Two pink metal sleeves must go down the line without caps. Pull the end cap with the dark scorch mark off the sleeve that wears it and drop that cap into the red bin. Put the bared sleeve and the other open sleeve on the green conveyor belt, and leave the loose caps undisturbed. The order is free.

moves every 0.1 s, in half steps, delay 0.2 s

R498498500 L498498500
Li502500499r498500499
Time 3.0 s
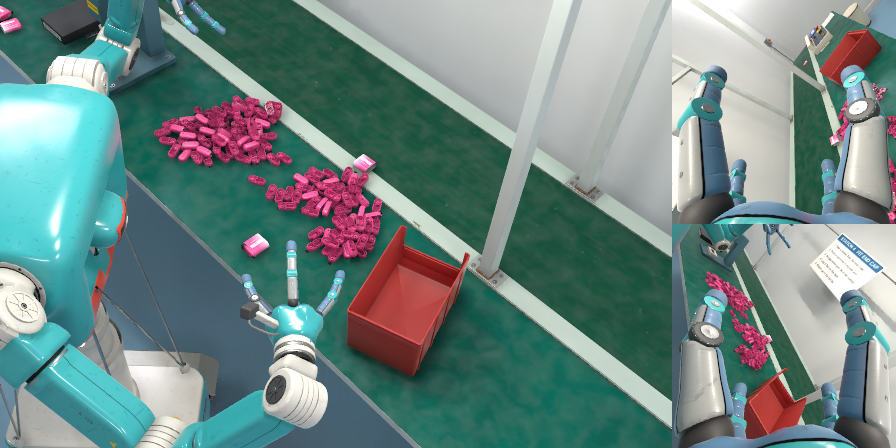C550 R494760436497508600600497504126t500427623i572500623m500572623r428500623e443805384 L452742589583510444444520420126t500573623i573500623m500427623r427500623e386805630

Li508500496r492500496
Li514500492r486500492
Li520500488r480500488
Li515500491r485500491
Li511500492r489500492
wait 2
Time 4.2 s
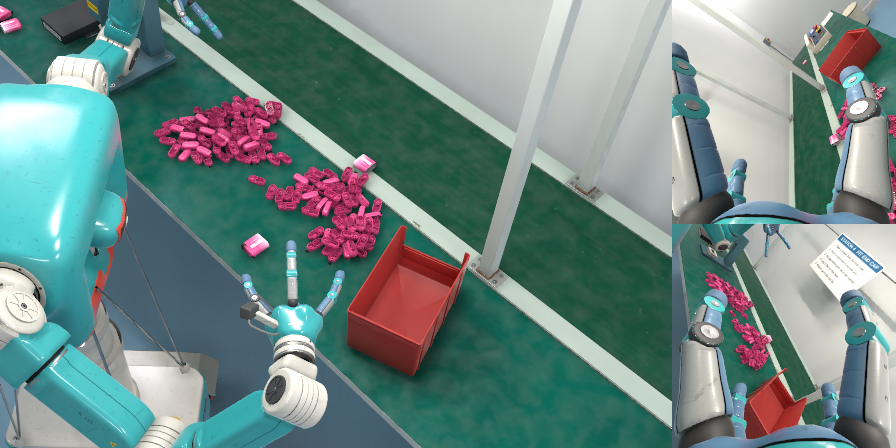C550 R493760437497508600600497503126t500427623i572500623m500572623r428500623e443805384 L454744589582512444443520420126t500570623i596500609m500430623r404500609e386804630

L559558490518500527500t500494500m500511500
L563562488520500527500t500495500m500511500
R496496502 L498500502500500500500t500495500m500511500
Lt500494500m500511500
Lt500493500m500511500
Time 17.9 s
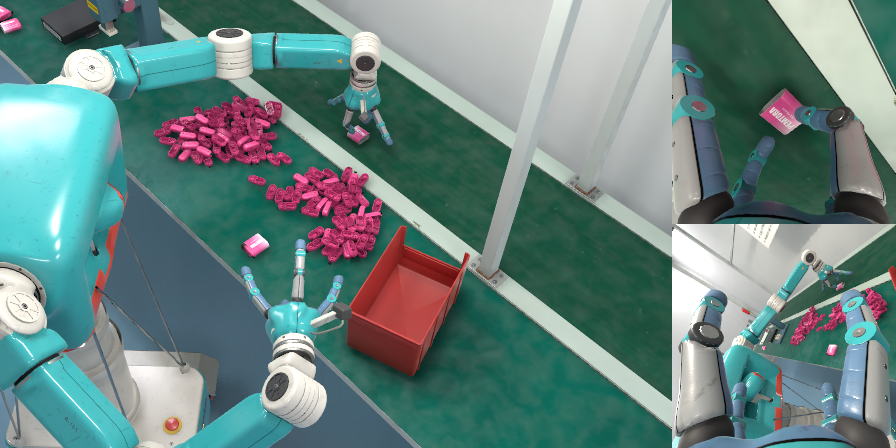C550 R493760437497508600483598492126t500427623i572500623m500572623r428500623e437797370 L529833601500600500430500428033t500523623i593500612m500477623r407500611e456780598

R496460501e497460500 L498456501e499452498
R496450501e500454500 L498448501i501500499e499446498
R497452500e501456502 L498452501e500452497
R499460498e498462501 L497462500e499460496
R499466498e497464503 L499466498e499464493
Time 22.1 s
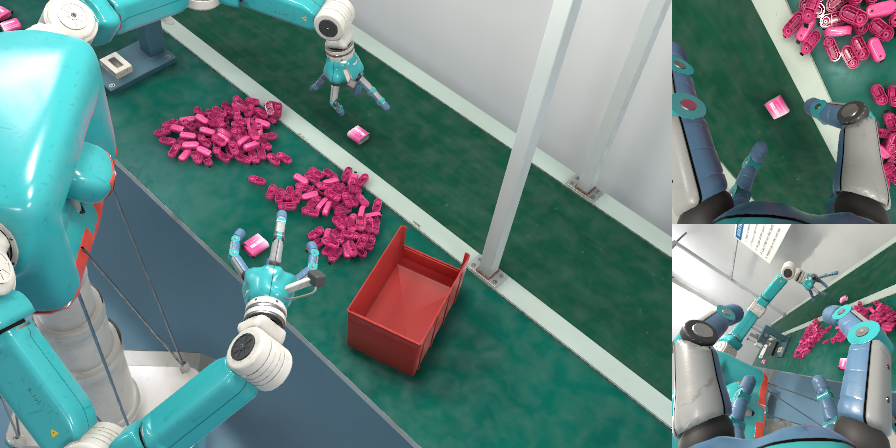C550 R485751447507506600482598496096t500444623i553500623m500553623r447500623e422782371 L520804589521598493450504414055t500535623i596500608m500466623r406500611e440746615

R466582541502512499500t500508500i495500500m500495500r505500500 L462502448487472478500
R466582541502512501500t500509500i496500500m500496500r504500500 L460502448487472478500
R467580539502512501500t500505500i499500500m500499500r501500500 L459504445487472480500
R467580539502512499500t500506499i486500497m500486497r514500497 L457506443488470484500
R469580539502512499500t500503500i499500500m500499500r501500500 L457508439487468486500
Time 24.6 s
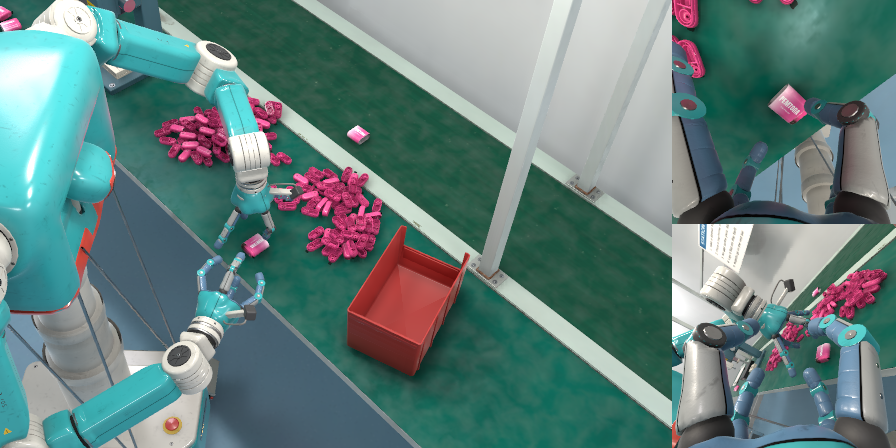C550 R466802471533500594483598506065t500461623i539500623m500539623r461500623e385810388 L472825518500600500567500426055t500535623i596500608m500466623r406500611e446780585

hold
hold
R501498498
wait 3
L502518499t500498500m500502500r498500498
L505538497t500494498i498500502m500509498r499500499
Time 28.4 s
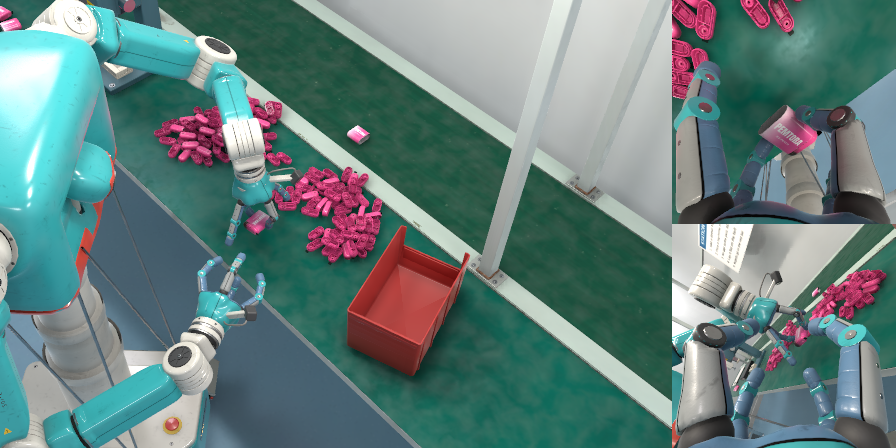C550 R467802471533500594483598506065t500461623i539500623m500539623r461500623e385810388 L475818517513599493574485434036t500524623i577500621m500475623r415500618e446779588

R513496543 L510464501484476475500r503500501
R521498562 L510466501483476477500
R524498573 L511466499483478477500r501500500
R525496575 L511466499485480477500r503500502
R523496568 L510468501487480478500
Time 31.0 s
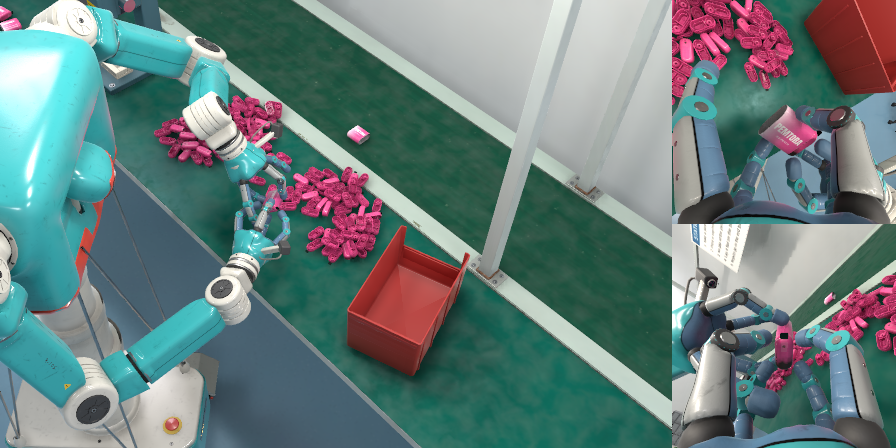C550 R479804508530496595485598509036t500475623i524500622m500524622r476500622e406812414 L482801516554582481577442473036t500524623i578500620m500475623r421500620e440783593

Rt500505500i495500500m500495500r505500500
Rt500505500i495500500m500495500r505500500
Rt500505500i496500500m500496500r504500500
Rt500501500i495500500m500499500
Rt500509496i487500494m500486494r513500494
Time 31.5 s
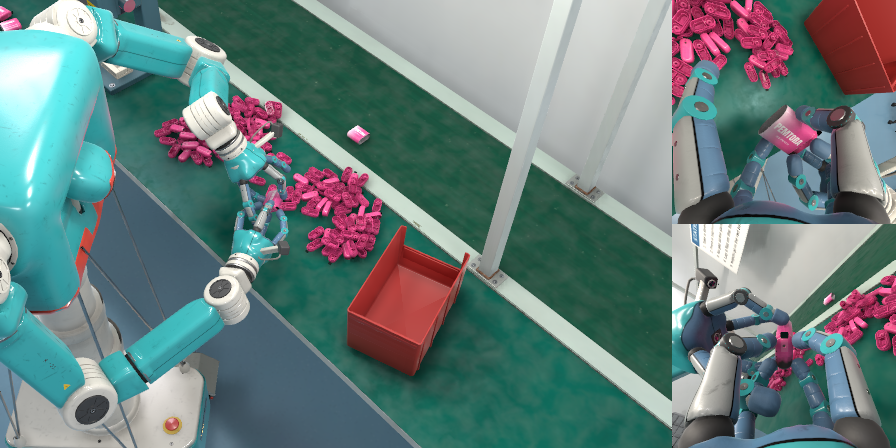C550 R479804508531496595485598509025t500481623i520500623m500520623r480500623e405812414 L482801516554582481577442473036t500524623i578500620m500475623r421500620e440783593

Rt500520488i472500482m500471482r528500482
Rt500528479i462500468m500461468r538500468
Rt500527480
hold
hold
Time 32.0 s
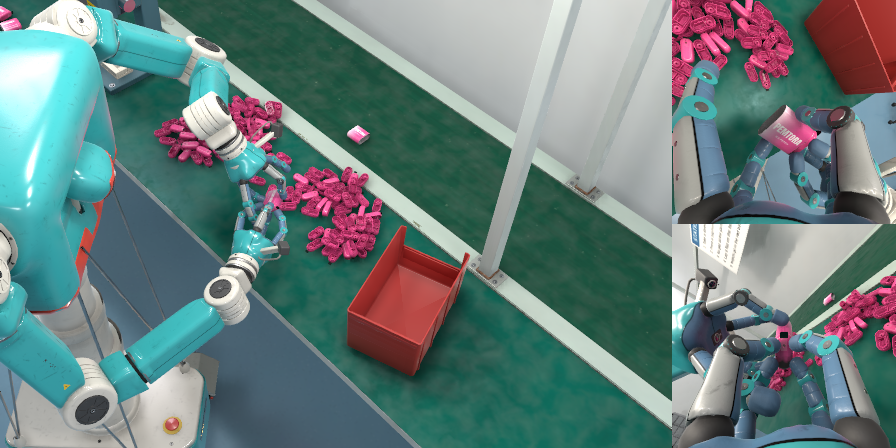C550 R479804508531496595485598509018t500486621i516500622m500517623r483500623e405812414 L482801516554582481577442473036t500524623i578500620m500475623r421500620e440783593

Lt500496499i499500501m500507498r501500501
Lt500509503i498500501m500494503r502500502
Lt500525505i496500502m500473505r504500502
Lt500538503i495500503m500464503r505500503
Lt500538498i496500502m500461498
Lt500526495m500473495r503500501
hold
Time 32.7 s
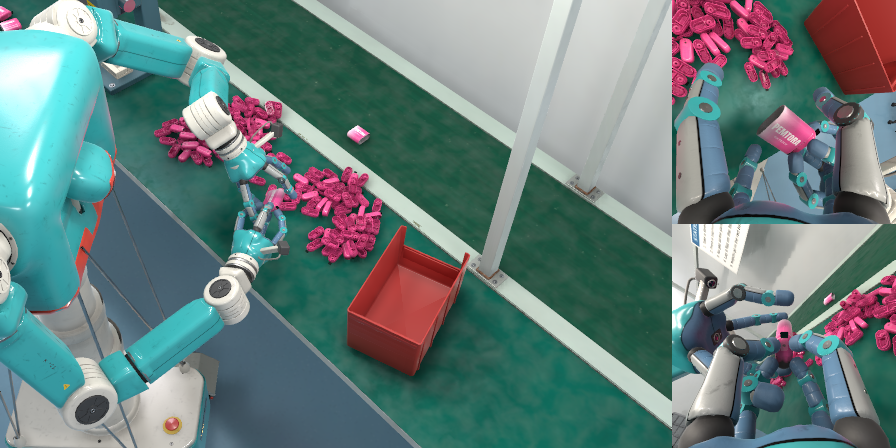C550 R479804508531496595485598509018t500486621i516500622m500517623r483500623e405812414 L482801516554582481577442473091t500553628i575500622m500448628r425500622e440783593

Lt500506498
hold
L499496502498502501500
L499496502491508504500
L499498504484512506500
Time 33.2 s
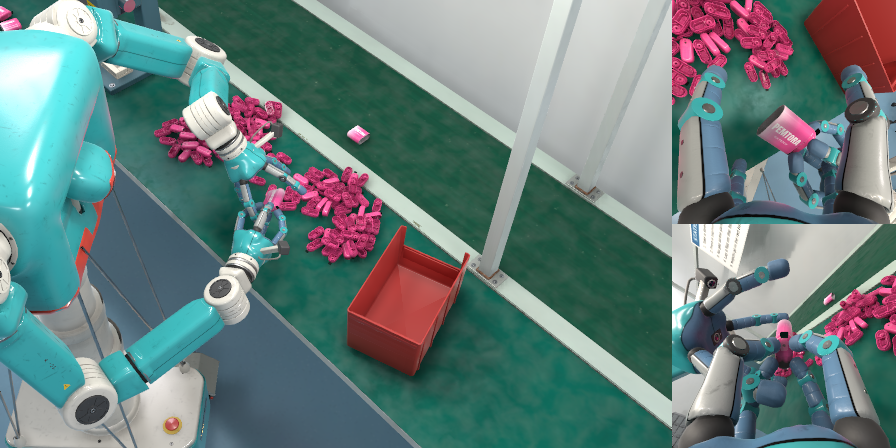C550 R479804508531496595485598509018t500486621i516500622m500517623r483500623e405812414 L482801516554582481577442473126t500573623i573500623m500428623r428500623e440783593

L500498506477516508500
L502498507473520509500
L502498507473522509500
L501498504471522509500
L501498504470520511500
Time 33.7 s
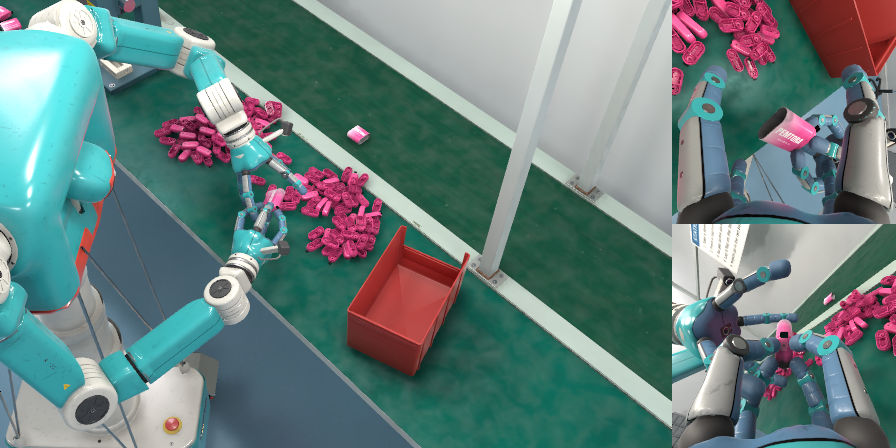C550 R479804508531496595485598509018t500486621i516500622m500517623r483500623e405812414 L482802517544579458577443473126t500573623i573500623m500428623r428500623e433783602

L500498506470520511500
L501498504473522509500
L501498502473522509500t500491500i492500500m500509500r509500500
L501500502470520511500t500487500i488500500m500512500r513500500
L501500504470520511500i489500500m500511500r512500500
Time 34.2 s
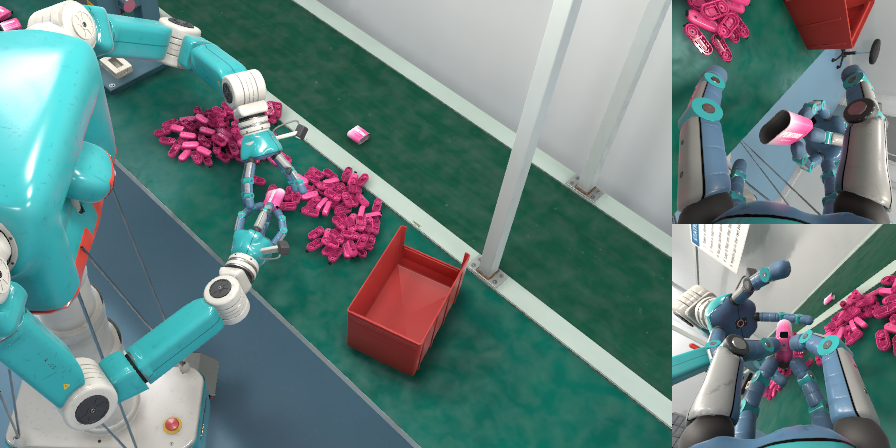C550 R479804508531496595485598509018t500486621i516500622m500517623r483500623e405812414 L482802517525568431577443472126t500573623i572500623m500428623r428500623e425782610

L499500502471522509500t500491499i490500499m500511499r511500499
L500498500471522509500t500494500i489500500m500511500r512500500
L499500498472522511500t500495500i489500500m500511500r512500500e497532472
L501498498472520511500t500495500i488500500m500512500r513500500
L501498498471520509500t500494500i489500500m500512500r512500500
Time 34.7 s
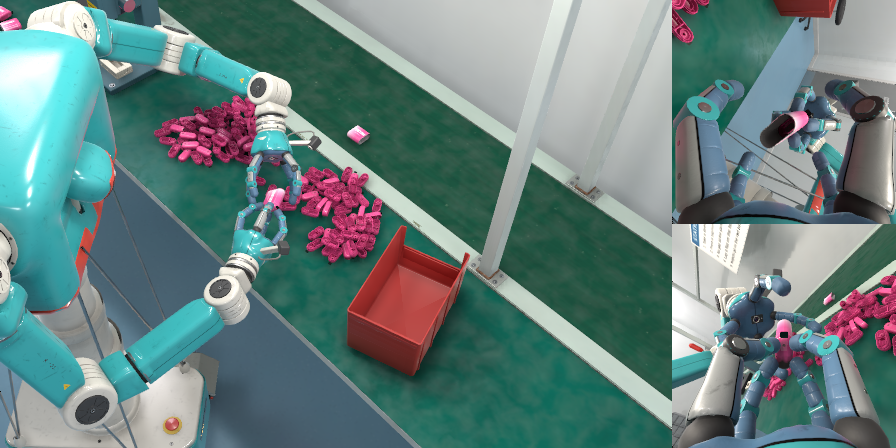C550 R479804508531496595485598509018t500486621i516500622m500517623r483500623e405812414 L482802518504547412577443473097t500557623i555500623m500446623r447500623e422786608

L499500498471520509500t500492500i488500500m500512500r511500500
L499500496473522509500t500491500i494500500m500505500r505500500
L499500496473522509500t500491500i495500500m500505500r504500500
L501500496473520509500t500492500i496500500
L499498498477516508500t500498499i494500499m500506499r506500499
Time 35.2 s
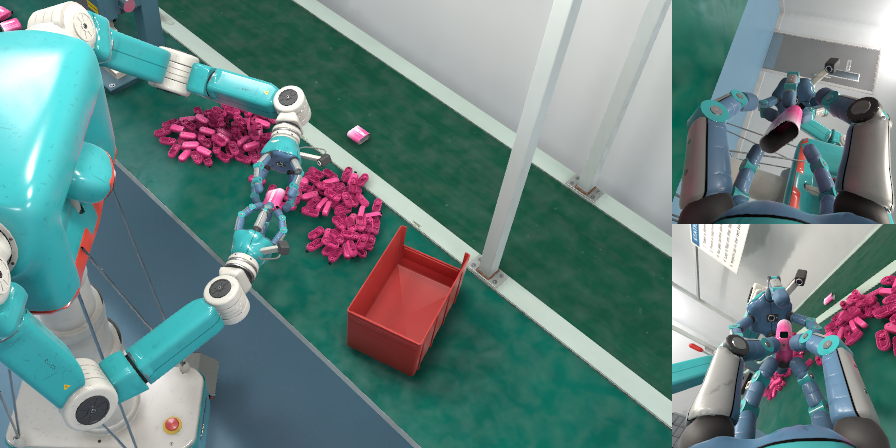C550 R479804508531496595485598509018t500486621i516500622m500517623r483500623e405812414 L482802517482520404577442473072t500546623i540500623m500460623r461500623e424793599

L499498498484512506500t500487497i478500494m500521494r521500494
L498498499491508504500t500497500i496500500m500504500r503500500
Lt500486498i485500496m500515496r514500496
Lt500502502i510500503m500490503r489500503
hold
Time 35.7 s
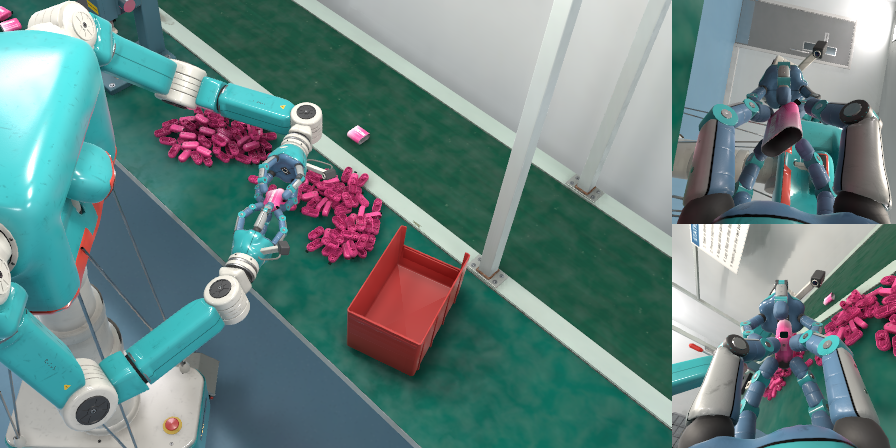C550 R479804508531496595485598509018t500486621i516500622m500517623r483500623e405812414 L482802516469503405577443473049t500535622i527500621m500473621r473500621e429795590

Lt500506501i512500502m500487502
Lm500494500
L500498500t500496500i498500500m500503500r503500500
L505500503498498499500t500491498i487500497m500514497r513500497
L509502506t500497500i497500500m500503500r503500500
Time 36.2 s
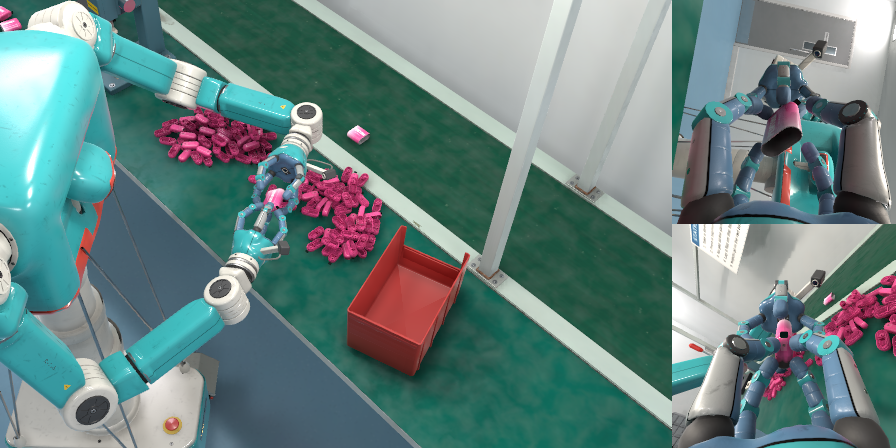C550 R479804508531496595485598509018t500486621i516500622m500517623r483500623e405812414 L482802516470503405578443473060t500537623i536500623m500463623r464500623e429795590

Lt500492498i489500497m500511497r512500497
Lt500501501i503500501m500497501r497500501
L498496499501500498500m500497501
Lt500498501i499500501m500497501r502500501
Li497500501r503500501
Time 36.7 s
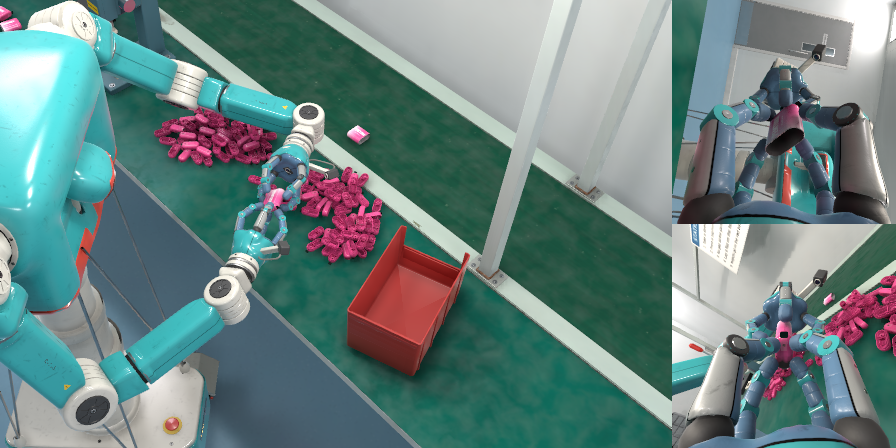C550 R479804508531496595485598509018t500486621i516500622m500517623r483500623e405812414 L483803517470502405578442474043t500529622i528500622m500472622r473500622e430795590

Lt500495500m500499500r504500500
Lt500495500i496500500r505500500
Lt500495500i495500500r505500500
Lt500495500i495500500r505500500
Lt500501500i495500500r505500500
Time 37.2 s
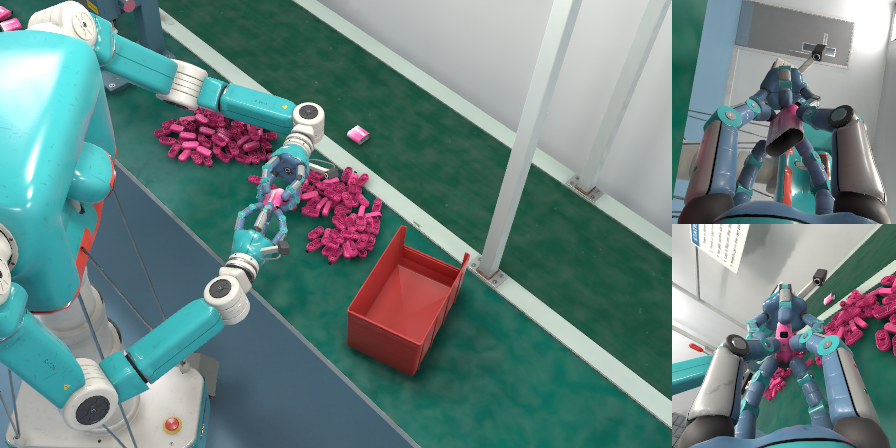C550 R479804508531496595485598509018t500486621i516500622m500517623r483500623e405812414 L483803517470503405577442474042t500525623i525500623m500469623r476500623e430795590

Li495500500r505500500
Li495500500r505500500
Li495500500r505500500
Li495500500r505500500
Li495500500r505500500
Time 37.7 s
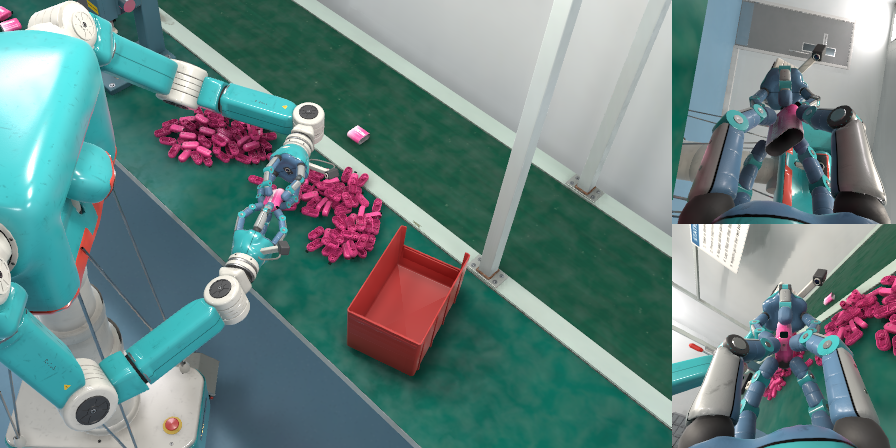C550 R479804508531496595485598509018t500486621i516500622m500517623r483500623e405812414 L483803517470503405577442474043t500525623i518500623m500469623r483500623e430795590

Li495500500r501500500
Li495500500
Lt500494498i492500496m500507499r509500496
Lt500484493i480500487m500521493r523500487
Lt500480490i474500481m500527488r529500481
Lt500479489i471500478m500526487r532500477
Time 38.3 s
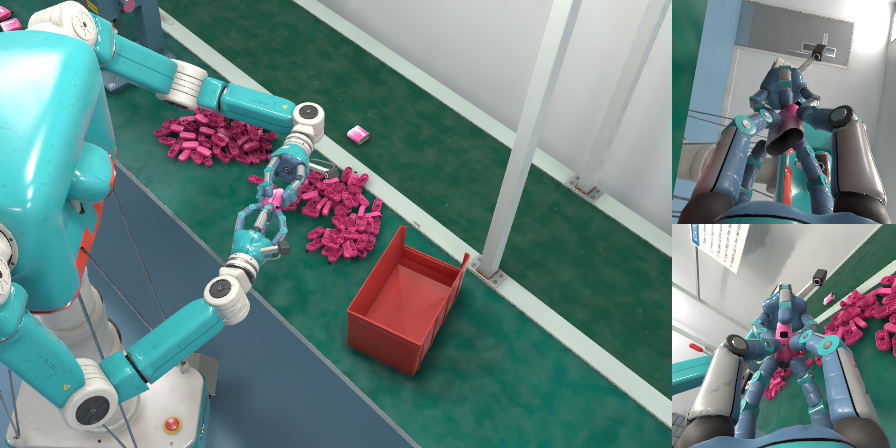C550 R479804508531496595485598509018t500486621i516500622m500517623r483500623e405812414 L483803517470503404577442474041t500525623i513500624m500470623r484500624e430795590

Li472500479
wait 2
R492498477
R485498457
R486498453 L502498507500498500500t500477487i469500475m500529484r534500473
R488498461t500515489i474500477m500471475r529500475 L501498511t500475485i467500471m500532480r536500470
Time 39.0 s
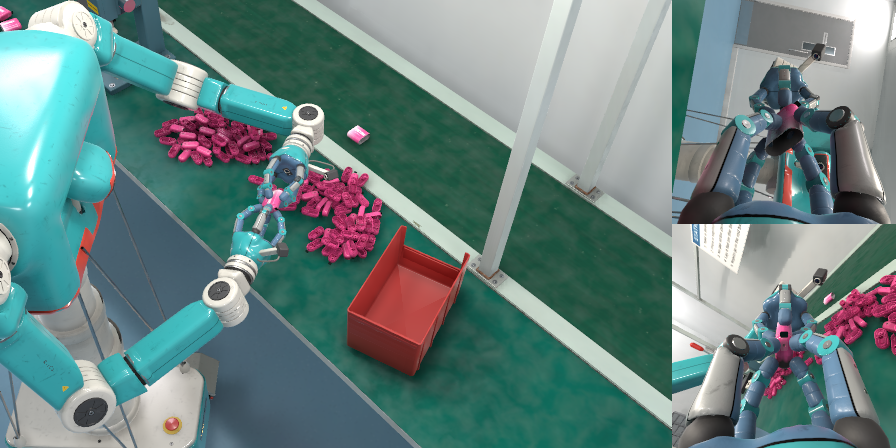C550 R478804506531496595485598509018t500486621i516500623m500517623r483500623e405812413 L482803516470502405577442474034t500522622i512500623m500475622r486500623e430795590

R494498484i476500480m500475479r525500479 Lt500480489i472500479m500526486r531500477
Rt500489508i508500507m500508507r492500507 Li473500480m500525487r530500478
Rt500491507i506500506m500506506r494500506
R498496499t500494506i504500505m500503505r496500505
Rt500500503i499500502m500499502r501500502
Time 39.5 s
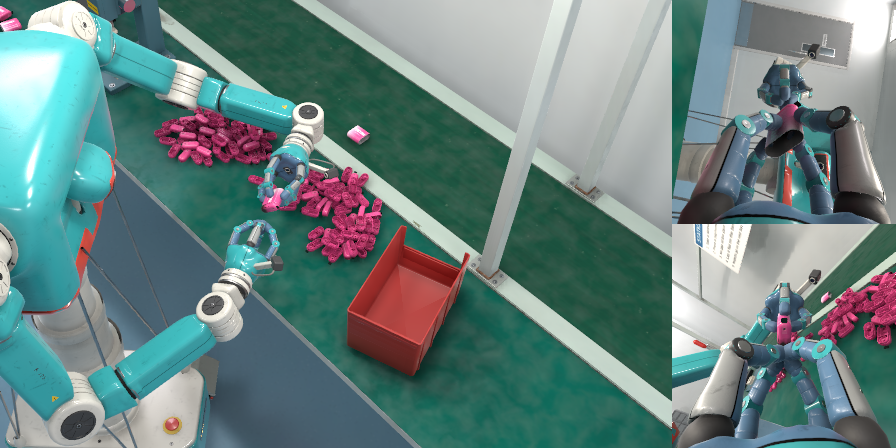C550 R476804499531496595485598509002t500492619i508500620m500508620r492500620e401813408 L483803517471503404577442475034t500522622i511500622m500475621r486500623e429795590

Rt500503501i497500501m500496501r504500501
Rt500505500i496500500m500495500r505500500
Rt500506500i495500500m500494500r506500500
Rt500492500i509500500m500509499r491500499
Rt500484499i518500499m500518499r482500499
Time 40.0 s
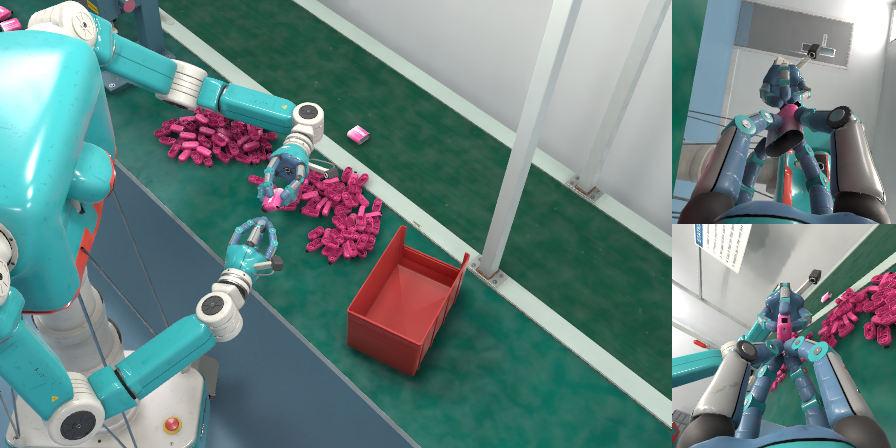C550 R476804499531496595485598509004t500491623i509500623m500508624r491500624e401813408 L483803517471503404577442475034t500522622i511500622m500475621r486500623e429795590

Rt500482499m500518499r482500499
Ri513500500
Rm500507500
hold
R500496506
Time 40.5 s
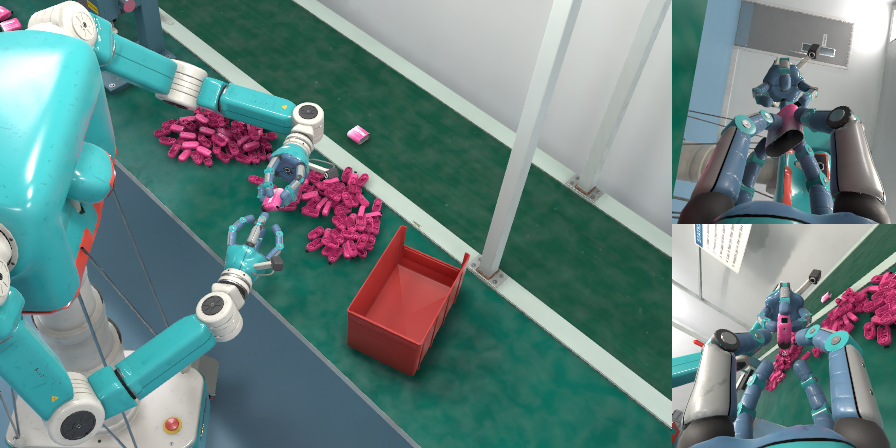C550 R476804499531496595485598509037t500474623i525500623m500525623r475500623e401813408 L483803517471503404577442475034t500522622i511500622m500475621r486500623e429795590

R505496520
R507498529498498499500
R508498531
R509496529
R507496529500498500500
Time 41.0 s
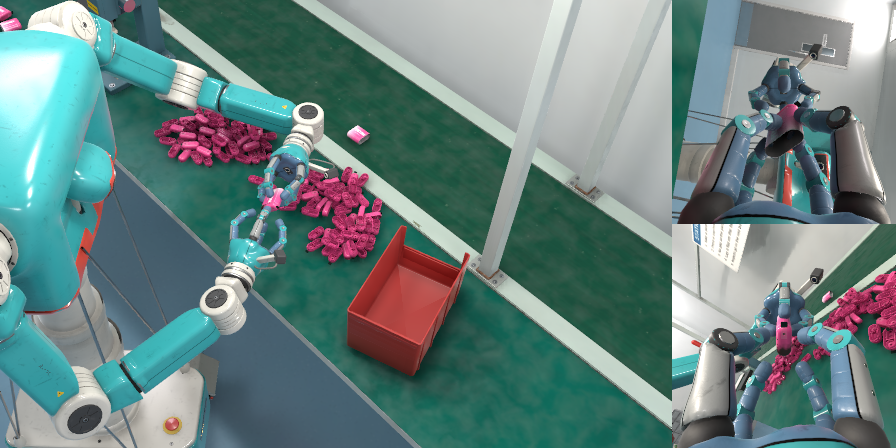C550 R478804504530497595485599508040t500473623i527500623m500527623r473500623e403812410 L483803517471503404577442475034t500522622i511500622m500475621r486500623e429795590

R502496521
hold
R499496502
Rt500504500i496500500m500495500r505500500
Rt500505500i495500500
Ri495500500m500494500r505500500
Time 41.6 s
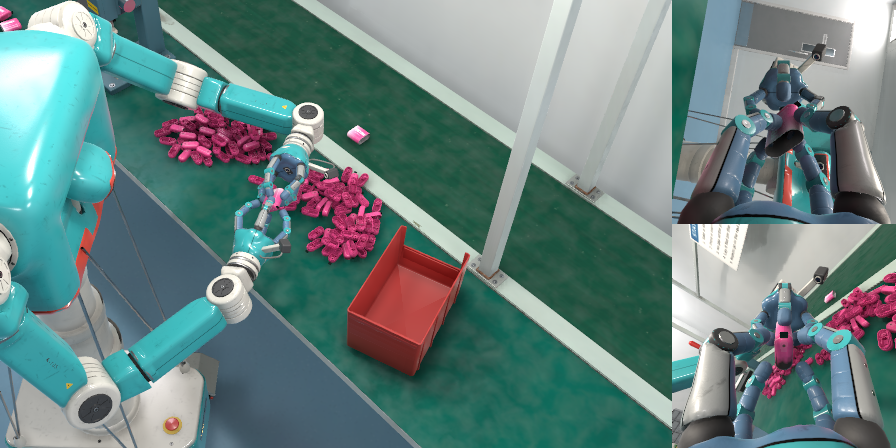C550 R479804509529497596485599508040t500473623i527500623m500527623r473500623e406812414 L483803517471503404577442475034t500522622i511500622m500475621r486500623e429795590

Rt500505500i495500500m500494500r506500500
Rt500505500i495500500m500494500r505500500
Rt500505500i495500500m500494500r506500500
Rt500500499i495500500m500499500r501500500
Rt500506497i490500496m500489495r511500495
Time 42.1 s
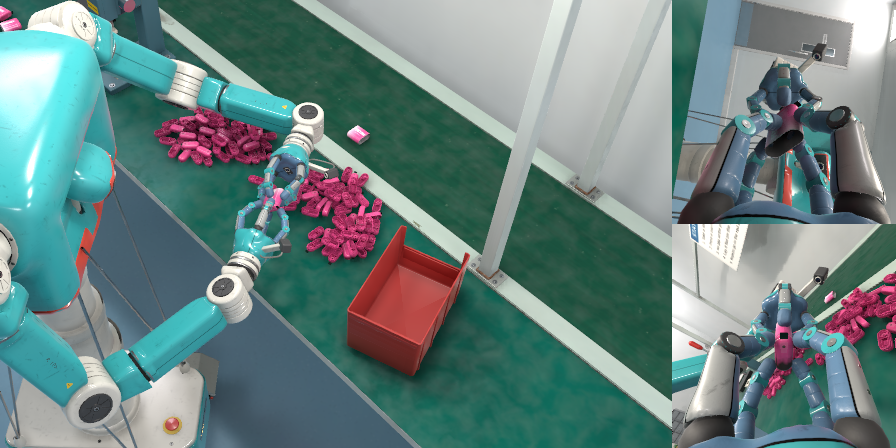C550 R479804509529497596485599508027t500480623i520500623m500520624r480500624e406812415 L483803517471503404577442475034t500522622i511500622m500475621r486500623e429795590

Rt500518490i475500484m500473483r527500483
Rt500527483i464500471m500462470r538500470
Rt500528481i463500468m500461467r540500467
Ri464500471m500462469
Rt500524484i467500474m500464472r537500471
Rt500518490i473500483m500471481r530500480
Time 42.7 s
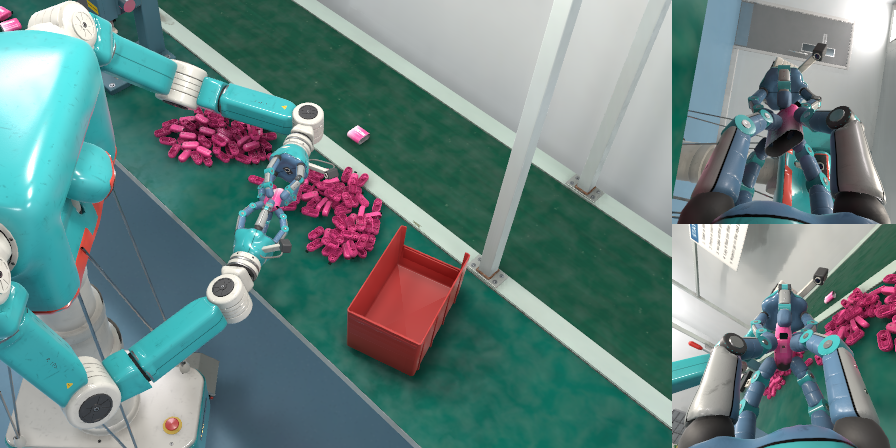C550 R479804509529497596485599508020t500483622i516500622m500517623r482500623e406812415 L483803517471502404577442475034t500522622i511500622m500475621r486500623e429795590

hold
R497498497
R491498479
R488498461t500520488i471500480m499469478r532500477 Lt500478488i472500478m500527485r532500475
R488498461t500521486i469500475m500466474r534500474 Lt500476486i469500474m500531482r535500471
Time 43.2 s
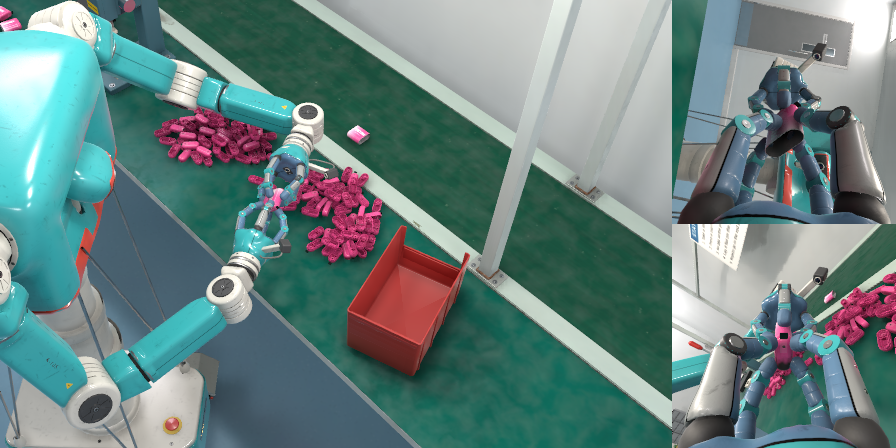C550 R479804509529497596485599508020t500483622i516500622m500517623r482500623e406812414 L483803517471503404577442475034t500522622i511500622m500475621r486500623e429795590

R492496475t500513491i478500482m500476481r524500481 Lt500477487i470500476m500529484r534500473
R497498489t500513491i478500482m500476480 Lt500480489i473500481m500525487r530500478
Rt500492507i506500507m500505506r494500507
Rt500493507
Rt500495505i504500505m500503504r496500505
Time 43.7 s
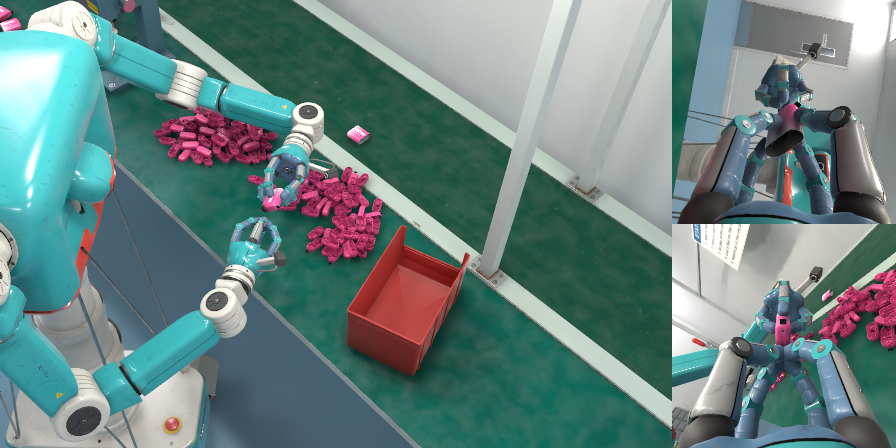C550 R477805502529497596485599508000t500494617i506500617m500506618r494500617e403812409 L483803517471503404577442475034t500522622i511500622m500475621r486500623e429795590

Rt500501502i499500502m500498502r502500502
Rt500504500i496500500m500496500r505500500
Rt500505500i495500500m500495500r506500500
Rt500502500i498500500m500498500r502500500
Rt500490500i511500499m500511499r489500499
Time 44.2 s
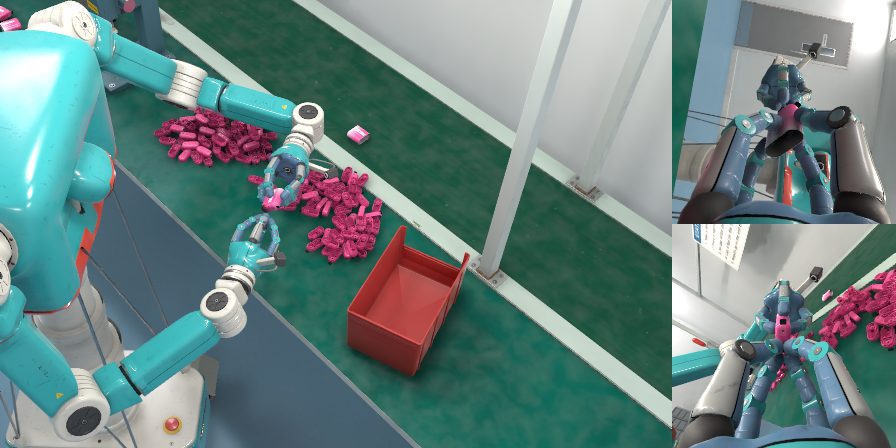C550 R477805502529497596485599508005t500490623i509500623m500508624r492500624e403812409 L483803517471503404577442475034t500522622i511500622m500475621r486500623e429795590

Rt500483500i519500499m500519499r481500499
Rt500484499
Rt500490500i512500500m500512500r488500500
hold
hold
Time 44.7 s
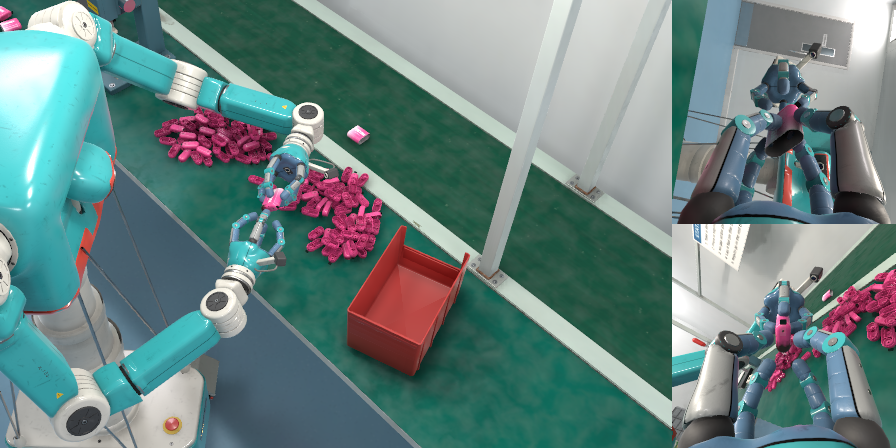C550 R477805502529497596485599508034t500476623i524500623m500523623r477500623e403812409 L483803517471503404577442475034t500522622i511500622m500475621r486500623e429795590

R501496511
R505494526
R510494534
R510496532
R505496520
